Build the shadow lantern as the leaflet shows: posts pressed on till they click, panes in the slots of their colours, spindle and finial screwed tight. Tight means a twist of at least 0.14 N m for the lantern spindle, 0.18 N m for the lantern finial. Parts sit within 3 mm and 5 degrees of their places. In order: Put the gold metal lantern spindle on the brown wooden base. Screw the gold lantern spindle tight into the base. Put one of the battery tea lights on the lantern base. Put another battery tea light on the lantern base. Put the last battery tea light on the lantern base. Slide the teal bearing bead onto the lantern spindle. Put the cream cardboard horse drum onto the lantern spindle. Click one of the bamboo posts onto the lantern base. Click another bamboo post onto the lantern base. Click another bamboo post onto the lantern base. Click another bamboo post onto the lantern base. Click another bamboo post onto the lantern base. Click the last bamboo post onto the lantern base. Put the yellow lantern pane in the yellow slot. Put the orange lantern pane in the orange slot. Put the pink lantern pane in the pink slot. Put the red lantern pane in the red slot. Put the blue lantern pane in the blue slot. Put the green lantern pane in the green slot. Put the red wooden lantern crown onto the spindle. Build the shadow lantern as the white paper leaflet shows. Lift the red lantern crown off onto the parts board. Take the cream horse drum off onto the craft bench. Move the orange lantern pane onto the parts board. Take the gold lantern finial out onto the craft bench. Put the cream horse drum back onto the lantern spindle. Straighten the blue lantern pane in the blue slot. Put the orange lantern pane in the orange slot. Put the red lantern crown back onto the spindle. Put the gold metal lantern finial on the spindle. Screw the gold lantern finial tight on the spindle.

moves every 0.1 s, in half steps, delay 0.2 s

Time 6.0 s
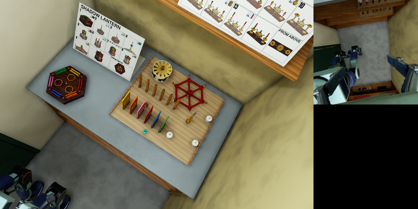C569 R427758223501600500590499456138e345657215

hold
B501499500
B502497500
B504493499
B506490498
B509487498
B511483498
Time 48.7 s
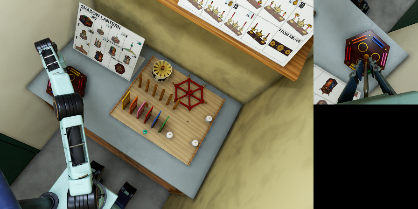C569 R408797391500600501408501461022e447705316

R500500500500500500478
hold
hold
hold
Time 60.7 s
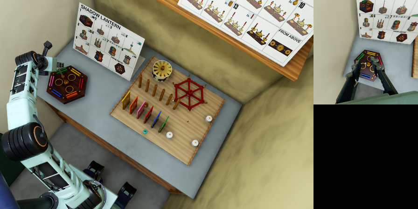C569 R412759388503589546600500493045e433670276

R609508449494500500500
R618518444494498500500
R619518442493498501500
R621518441493500501500
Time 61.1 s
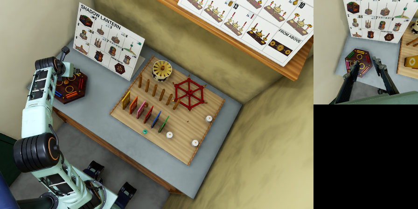C569 R435759378502590543600501494048e446662267

R619518442494500500500
R621520441493500498500
R622518443492500499500
R616518445493500501500
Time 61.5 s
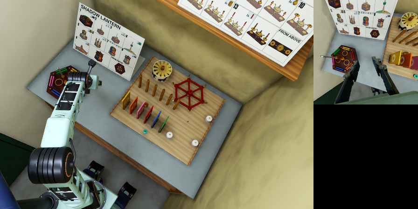C569 R462763365502592540600500494048e457659259

R613518445494500500500
R615518444493500498500
R618518444493500498500
R623518444494500500500e516504513
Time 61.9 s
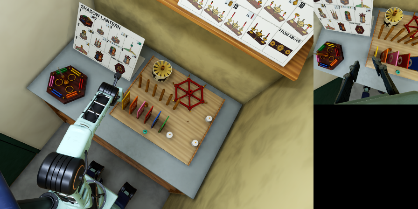C569 R488767352501593536600501495048e463658256

R622518443494498500500
R621518444493498498500
R622518443493500498500
R618520444494500500500
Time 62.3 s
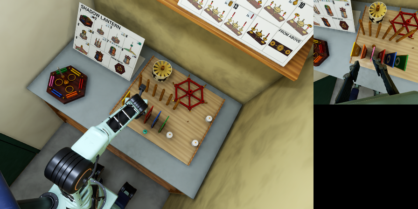C569 R516771340501595532600500496048e468659259

R615518446494500500500
R621518444494500500500
R618520444494500500500
R603530451496500498500
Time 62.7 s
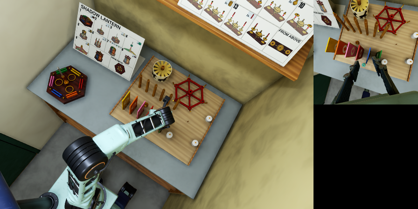C569 R542775328500596527600501496048e478663268

R579542464496500498500e551532538
R543560479e538530536
R516576491
R503584497
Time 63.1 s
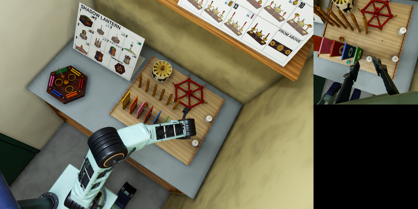C569 R560785319500597524600501496048e490670276

R500586500
R498576501
R500556500
R499530498
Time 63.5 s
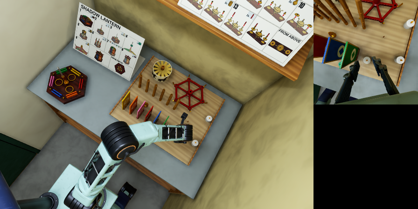C569 R560803319500597524600501496048e498677282

hold
hold
hold
hold
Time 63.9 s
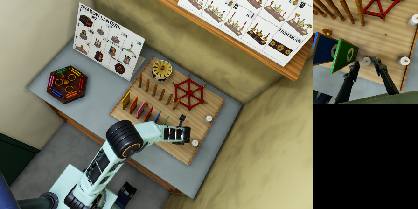C569 R560807319501597525600500496048e499678282

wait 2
R501520502499500498500
R501540502
R501548502
R500544500500498500500e520524517
